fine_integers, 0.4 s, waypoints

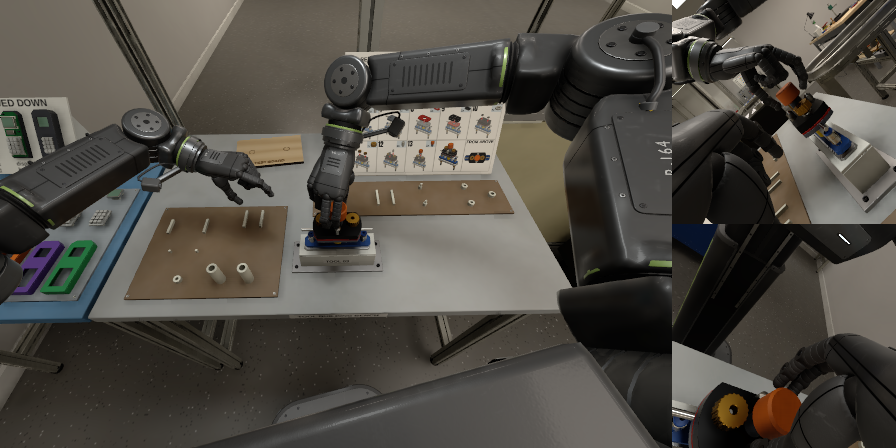R 424 -90 158, 0 0 -100, -84 54 0, 42, tips 13 11 105, 20 66 105, 5 66 105, -8 34 56, -18 33 50. L 518 60 133, -15 -40 -90, 32 84 -43, 46, tips 12 1 103, 13 -79 103, 5 -36 62, -8 -33 55, -18 -32 50. Base. Head -13 53. Camera 127 -18 534, 58 -13 -80, -23 -97 0
42375,-8995,15843,-15004,27588,53,4236,1294,1144,10473,2015,6632,10531,525,6649,10536,-830,3373,5557,-1763,3260,4962,51834,6020,13280,-5396,-29401,6615,4575,1225,55,10267,1303,-7947,10332,549,-3615,6192,-835,-3333,5497,-1796,-3237,4974,0,0,0,-2284,9312

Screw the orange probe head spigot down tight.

42477,-8885,16135,-20824,23568,7,4281,1247,1160,10472,2020,6603,10532,526,6574,10530,-836,3357,5484,-1739,3293,4942,51777,6158,13311,-5399,-29401,6630,4561,1281,-24,10319,1310,-7886,10329,550,-3616,6202,-845,-3338,5439,-1772,-3228,4966,25,19,6,-2273,9299
